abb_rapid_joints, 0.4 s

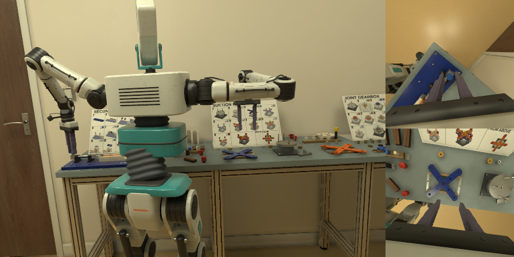R joints 80 80 -69 117 -86 101 -156, 369 -384 168, 0 0 -100, 23 -97 0, 60. L joints 19 129 -63 119 -65 42 -40, 203 546 76, 1 -1 -100, 48 88 -1, 34. Torso joints 369. Base. Camera -1052 -458 434, 95 24 -18, 24 -97 -5
T_ROB_R: MoveAbsJ [80.3,80.2,-69.1,116.9,-86.3,100.9,-156.4], vmax, fine, tool0;
T_ROB_R: g_MoveTo 60.2;
T_ROB_L: MoveAbsJ [18.7,129.4,-63.3,118.9,-64.6,42.3,-39.8], vmax, fine, tool0;
T_ROB_L: g_MoveTo 33.6;
Set_torso [369.4];
Set_base [0.0,0.0,0.0];

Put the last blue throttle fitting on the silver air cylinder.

T_ROB_L: MoveAbsJ [21.9,133.7,-61.3,119.4,-60.4,47.6,-42.6], vmax, fine, tool0;
Set_base [0.0,0.1,0.0];
